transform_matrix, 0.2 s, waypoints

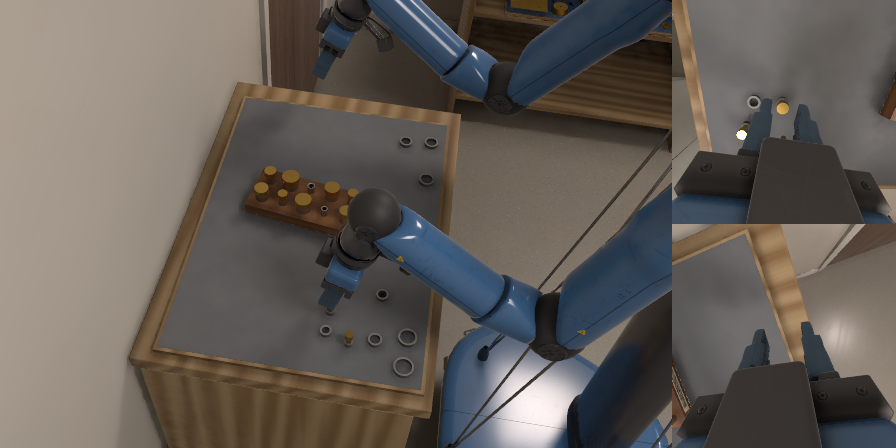R 611 -358 114, 34 -5 -94, -16 -99 0, 40. L 510 150 69, 24 -3 -97, -16 -99 -1, 29. Base. Camera 435 811 1070, 7 -62 -78, -99 -16 4
right matrix: 0.929 -0.157 0.335 0.611 -0.149 -0.988 -0.049 -0.358 0.339 -0.004 -0.941 0.114; gripper: 0.040
left matrix: 0.959 -0.155 0.236 0.510 -0.152 -0.988 -0.032 0.150 0.238 -0.006 -0.971 0.069; gripper: 0.029
base: 0.000 0.000 0.000

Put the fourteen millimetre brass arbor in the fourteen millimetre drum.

left matrix: 0.959 -0.155 0.236 0.509 -0.152 -0.988 -0.032 0.151 0.238 -0.006 -0.971 0.056
